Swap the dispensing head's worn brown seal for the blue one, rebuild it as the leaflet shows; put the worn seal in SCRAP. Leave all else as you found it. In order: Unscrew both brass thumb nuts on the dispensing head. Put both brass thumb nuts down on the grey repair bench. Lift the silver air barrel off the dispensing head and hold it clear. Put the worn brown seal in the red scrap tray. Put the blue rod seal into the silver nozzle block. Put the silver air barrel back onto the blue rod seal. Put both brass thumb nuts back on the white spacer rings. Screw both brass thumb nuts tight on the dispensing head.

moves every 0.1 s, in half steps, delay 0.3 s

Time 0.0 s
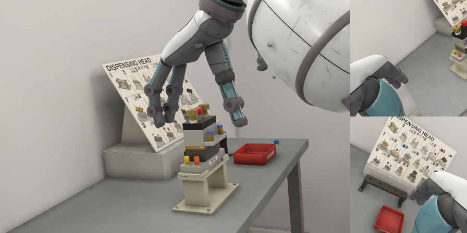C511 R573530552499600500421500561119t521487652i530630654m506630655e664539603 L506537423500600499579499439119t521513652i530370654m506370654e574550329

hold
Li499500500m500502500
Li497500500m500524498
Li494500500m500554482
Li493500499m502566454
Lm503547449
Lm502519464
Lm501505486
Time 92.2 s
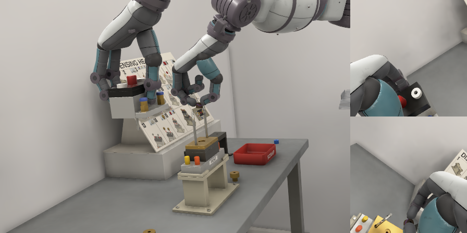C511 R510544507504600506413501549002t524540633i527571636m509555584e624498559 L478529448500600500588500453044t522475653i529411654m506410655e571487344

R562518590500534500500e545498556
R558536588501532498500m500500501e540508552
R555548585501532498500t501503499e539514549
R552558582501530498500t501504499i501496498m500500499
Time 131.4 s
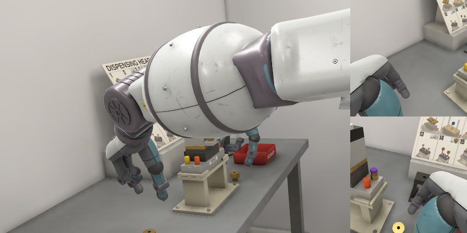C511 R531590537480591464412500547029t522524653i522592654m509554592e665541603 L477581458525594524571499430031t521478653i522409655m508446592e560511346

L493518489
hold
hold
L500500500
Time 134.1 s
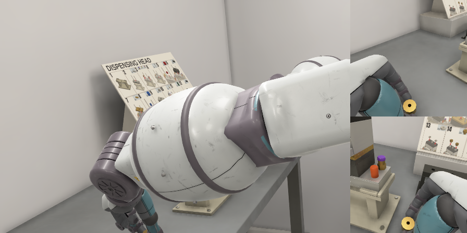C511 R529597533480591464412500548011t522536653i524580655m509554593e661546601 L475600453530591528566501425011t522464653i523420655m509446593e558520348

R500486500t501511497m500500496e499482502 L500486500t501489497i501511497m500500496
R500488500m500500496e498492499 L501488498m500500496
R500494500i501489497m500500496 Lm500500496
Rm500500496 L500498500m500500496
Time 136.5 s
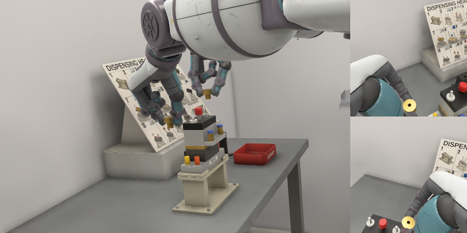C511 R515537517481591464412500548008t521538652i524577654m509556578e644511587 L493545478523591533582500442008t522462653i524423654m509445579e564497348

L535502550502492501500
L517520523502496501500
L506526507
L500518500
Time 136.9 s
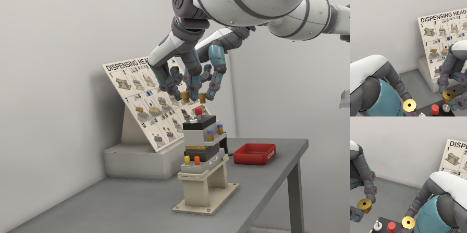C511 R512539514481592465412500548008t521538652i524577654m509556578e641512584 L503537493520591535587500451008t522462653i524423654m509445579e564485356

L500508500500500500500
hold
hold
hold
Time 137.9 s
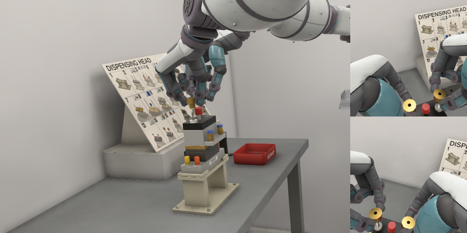C511 R512539513481592465412500548008t521538652i524577654m509556578e641512584 L505541496519591536588500452008t522462653i524423654m509445579e563483358

R500512500 L500512500
R500512500 L500512500
R500512500 L500510500
R500498500 L500500500
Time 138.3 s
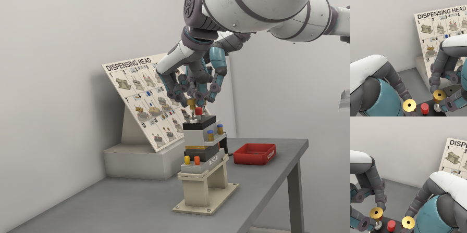C511 R513541514481592465412500548008t521538652i524577654m509556578e641513585 L505542497519591536588500452008t522462653i524423654m509445579e563483358

hold
hold
hold
hold
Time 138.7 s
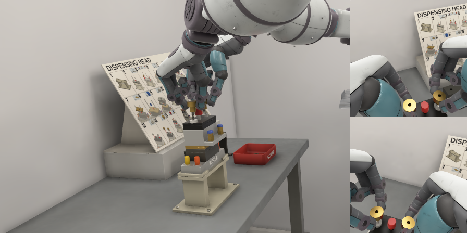C511 R513542514481592465412500548008t521538652i524577654m509556578e641514585 L505543497519591536588500452008t522462652i524422654m509445579e563483358

hold
L500500500
L500498500
L500496500
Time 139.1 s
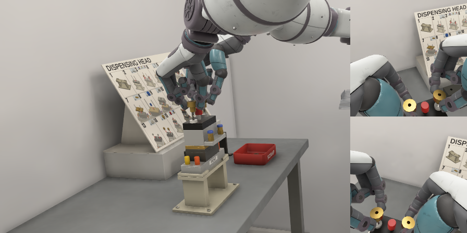C511 R513542513481592465412500548008t521538652i524577654m509556578e641514585 L505543497519591536588500452008t522462652i524422654m509445579e563483358

R500504500 L500500500
R500506500 L500506500
R500508500 L500510500
R500500500 L500500500
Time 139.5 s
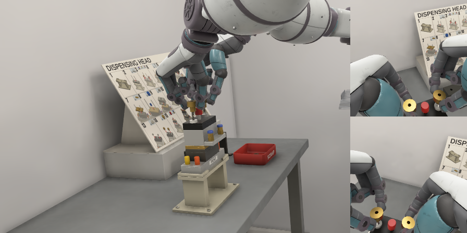C511 R513542513481592465412500548008t521538652i524577654m509556578e641514585 L505543497519591536588500452008t522462652i523422654m509445579e563483358

hold
hold
hold
hold
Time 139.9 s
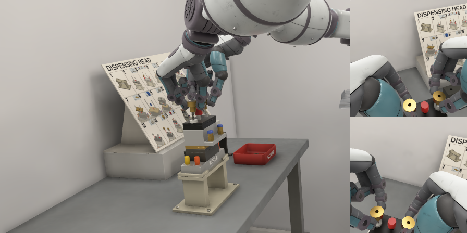C511 R513543513481592465412500548008t521538652i524577654m509556578e641515585 L505543497519591536588500452008t522462652i524422654m509445579e563483358

hold
hold
L498498499
L497498501
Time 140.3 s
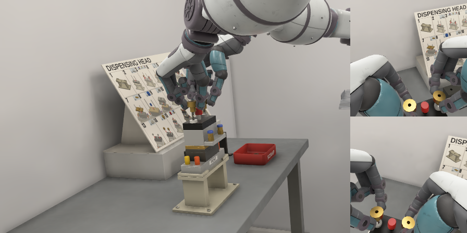C511 R513542513481592465412500548008t521538652i524577654m509556578e641514585 L505543497519591536588500452008t522462652i524423654m509445579e563483358

R500502500 L497500501
R500506500 L500504500
R502510501 L500508500
R499510502 L500510500
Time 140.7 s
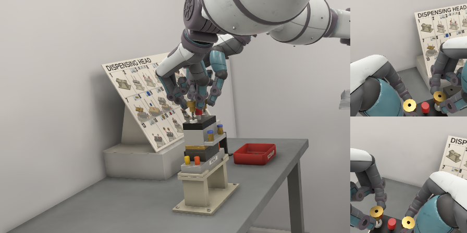C511 R513542513481592465412500548008t521538652i524577654m509556578e641514585 L505543497519591536588500452008t522462652i523422654m509445579e563483359

R499508502 L500510500
R500508500 L500508500
R500506500 L500508500
L500508500
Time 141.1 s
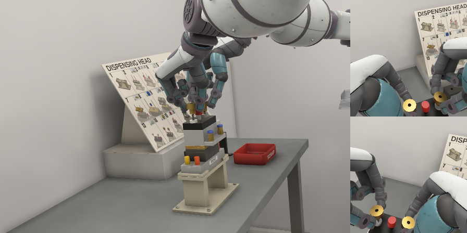C511 R513544514481592465412500548008t522538653i524577654m509556578e641515585 L505545497519591536588500452008t522462652i523422654m509445579e563484359

R500500500 L500498500
hold
hold
hold
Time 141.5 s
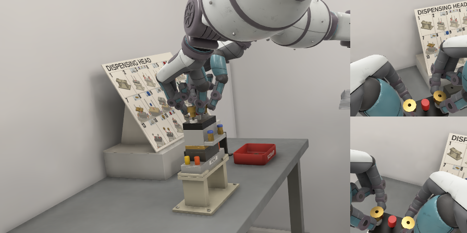C511 R513545513481591465412500548008t522538653i524577654m509556578e641516585 L505547497519591536588500452008t522462652i523422654m509445579e562484359

hold
hold
R502500501500524500500 L497500503500522500500e482542495
R504500500500548500500t501509498i501491498 L495504502500546500500t501491498i501509498m500499499
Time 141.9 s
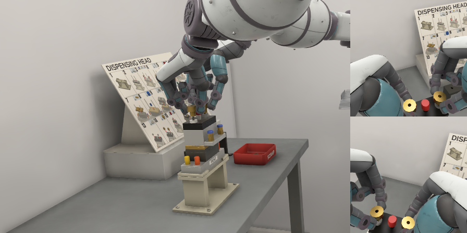C511 R513545513481592465412500548008t522538653i524577654m509556578e641516585 L505546497519591536588500452008t522462652i523422654m509445579e563484359

R504500495502560501500 L492508499498558499500
R504500495502562501500t501508498e467464458 L495502502500562500500t502492499i501508498
R504500495502564501500i501493498 L497500507501566498500
R504500495501568498500e452466435 L497500507501570498500t501493498
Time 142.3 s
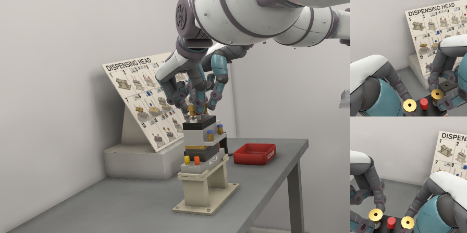C511 R513545513475591468421500561008t522538653i524577654m509556578e639514583 L505546497524592532579500439008t521462652i523422654m509444579e560491358

R502500494503564499500t501505499i501495499 L498502506501564498500t501495499i501505499
R501500496503538499500t500501500i500499500 L499500504501536498500t500499500i500501500
R500498500503504499500t500499500i500501500 L500500500501502498500t500501500i500499500
R500500504501466498500 L503498497500466500500
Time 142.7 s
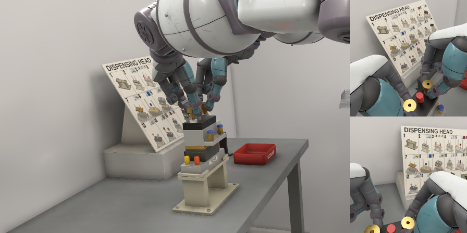C511 R513545513463591482457500590009t522537653i524577654m509556578e632507574 L504546497536592517543500410008t522462653i523422655m509444578e552498367

R498500506501440498500i500501500e543518557 L504498495500440500500t500501500i500499500
R497500507498430499500t501499500i500501500 L507498494500430500500t500501500e538472439
R498500506498434499500t500497500i499504500 L507498494502434501500t500504500i499497500
R496504505497438501500t500494500i499506500m500499505e540524547 L504502495502440501500t500505500i499495500m500501505
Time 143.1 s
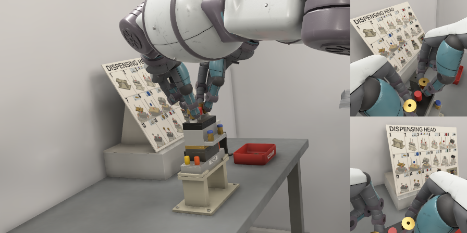C511 R513545513462591486463499593011t521536653i524578655m509556578e630507571 L504547497538591515538500407011t522463653i523420655m509444578e551499368

R494500504497440501500m500498509e535510537 L503500497502442501500i499495499m500502509
R496498505497440501500t500498500m500499510 L506500496499442502500i500497500m500502509
R497498503497440501500m499500508 L507498498497442501500m500502505e526436510
R494500504497442501500t500501500m499500506 L507500498497442501500i500501500m500501504e514456518
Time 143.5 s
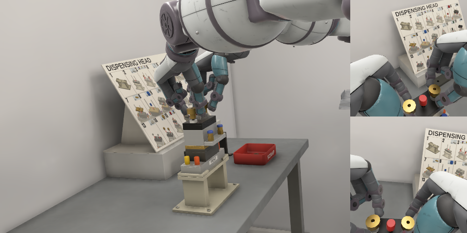C511 R513545513474592471425500566016t522532653i523582655m509555579e638511582 L505547497527591531576500435016t521467653i523417655m509444579e559493359

R493500502496442500500m500500504 L506504500497442501500t500499500i500501500m500499505e499482519
R492500499496438499500t500504500i501496500 L504502500499438502500t500495500i500504500e484502526
R492500499498432499500t500507500i501492500 L504502500500432500500i501507500e474508539
R492500499497428501500t500510500i501495500 L506500502500430500500t500495500i501505500e474494558
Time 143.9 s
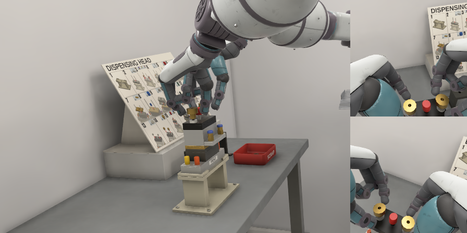C511 R513545514488592463404500529019t522530653i523585655m508554591e641517586 L505546496512591539596499471018t521469653i523414655m509447589e563482359

R494500500497444501500t500503500i500495500 L505502504497444501500t500496500i501505500
Rt500500499i500498499 L505500504497472501500t500497499i500503499
R500500500498510499500t500503499i500495499m500500497 L500500500497508501500t501494498i501506498m500500497
R504498500500542500500t500507498i501493498m500499496 L497500497497542501500t501492498i501509498m500501496
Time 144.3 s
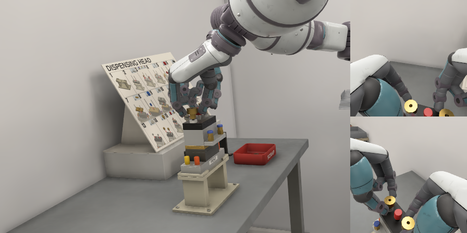C511 R512545513507592461402500482011t522536653i524579655m509554593e636526582 L505547496493591541598499518011t521464653i523420655m509446593e559482366

R506498500500562500500i501493498 L493500495500564500500
R509498499499570502500t501509498i501492498m500500496e539446532 L494500498500570500500m500500496
R507498498501570503500m500500496e528438517 L494500500500570500500m500500496
R507498498502566501500m500500496 L494500500503568499500m500500496
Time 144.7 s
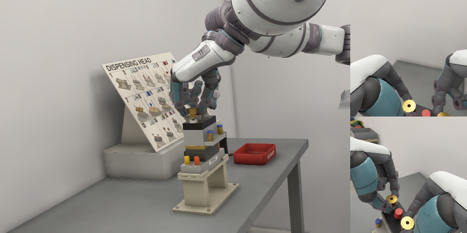C511 R512545514507592460401500484009t521536653i524577654m509554590e636526582 L505547497493592540599500517008t522462653i524422654m509446590e559482367

R507498498502564501500t502508498m500500496 L493500502503566499500t499493498m500500496
R505498498502564501500m500500496e491450479 L493500502503562499500e487540495
R506500496502562501500 L494500504503562499500m500500496
R504498495502562501500m500501497 L495500502503562499500
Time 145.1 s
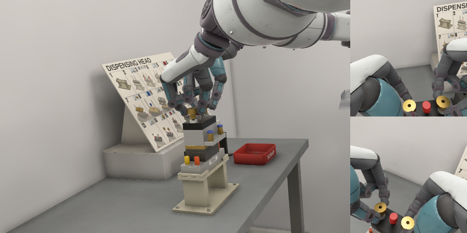C511 R512545514487591462406500533008t521537653i524577655m509553586e642515586 L505547497513592537594499467007t522461653i523422655m509446585e559492357

R504498495503564499500e463460450 L494500504502562501500m500499497
R503498493503566499500 L496500505503566499500
R503498493503570499500t502508498m500501498e449464427 L496500505501570498500
R502498494503558499500t502505499i501496499m500501499e455472434 L498502506501560498500t500496499i501505499
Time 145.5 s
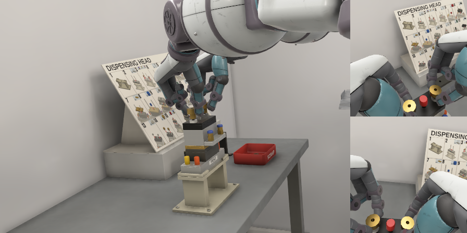C511 R513545514470591471430500571008t521537653i524577655m509554581e639507581 L505547497529592528570499429007t521462653i523422655m509446581e556499359

R501498496503532497500t501500500i500499500m500500501 L499500504501532498500t500499500i500501500m500501501
R500498500503496497500i500501500 L500500500501496498500t500501500i500499500
R499498504501460498500t501499500 L503500497500460500500
R498500506501436498500i500501500e545520562 L505500493500436500500t500501500i500499500
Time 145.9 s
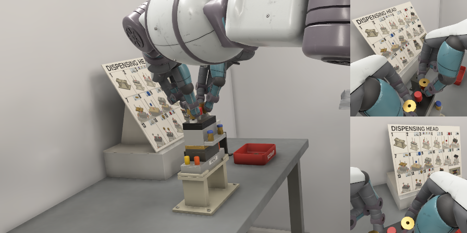C511 R513545513460591487469500595009t521536653i524576655m509555579e630501569 L504547497538592513531500405008t522462653i523422655m509445579e550503370

R498500506498430499500t500498500 L507498494500430500500t500501500i500499500e535478441
R498500506498434499500t499495500i499505500 L506498496500434500500t500505500i499496500e530480454
R496502505498436499500t500495500i499507499m500500503e540524547 L506500496500438500500t500507500i499494499m500500505
R492500503497436501500t500497500m500497505 L504500495500438500500t500504500m500500507
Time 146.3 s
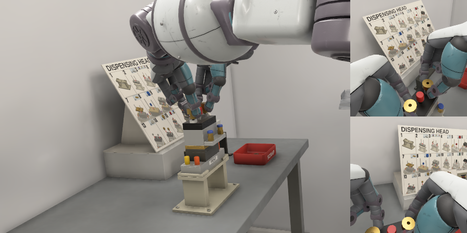C511 R513545513465592480449499586011t521535653i524578655m509555580e634502574 L504547497535591521551500414010t522463653i523420655m509446580e553501364

R494498504497438501500t501500500i500503500m500499509e521534529 L508500497499438502500i500498500m500500508
R496502505498438499500m500500508 L509500499499438502500m499500507
R495500502497436501500m499502506 L506500500499438502500m500500503e506464519
R491500501496434500500t500502500m499501504 L504500500499436502500t500497500i500502500m500499504e495472530
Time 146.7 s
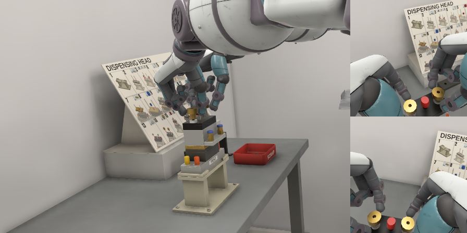C511 R512545513478592467416499554019t521530653i523585654m509554583e641507584 L504547496523591534584499446019t521469653i522414654m509446585e558496356

R491500501496432499500t500506500i500496500 L506500500497434501500t500494500i500505500e489468545
R490500498498430499500t500509500i500492500m500500501 L506500502497432501500t500491500i501509500
R493500497498438499500t500500501i500499500e452556458 L505500504497436501500t500497500i501506500
R496500499498462499500t500502499i500498499m500500498 L505500504497460501500t500501500i500501500
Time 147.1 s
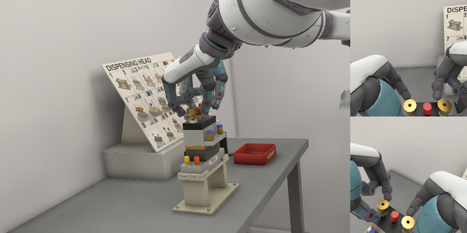C511 R512545514495592461401500512019t521531653i523586655m508554592e641517586 L505547496505591541599500489018t522469653i523414655m509446591e560490359

R498502499498494499500t501506498i501496498m500499496 L501500503497492501500t500498499i500503499m500500499
R503502499500530500500t501509498i501492499 L497500497498530499500t501494499i501507498m500501496
R507498498500558500500i501494499m500500496 L495498496500558500500t501492498i501508497e504554438
R507498498499570502500m500500496 L493498497500570500500i501508498m500500496
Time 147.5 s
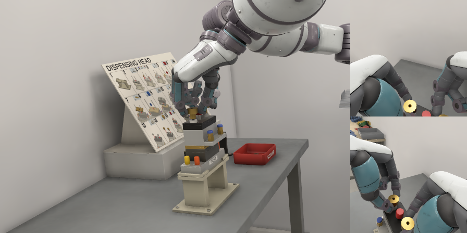C511 R512545514512592462404500471013t522535653i523582654m508554593e633526579 L506547497488591539596500529010t521464653i523420655m509445593e558481370

R507500498501570503500t501508499i501494499m500500496 L493500497500570500500t500492498i501509498m500500496
R507500498501566503500t502508498m500500496e516460508 L494498500502568501500m500500496
R506500496502564501500m500500496 L494498500503566499500m500500496
R504500495500564500500t502509498i501492498m500500496 L493500502503564499500m500500496
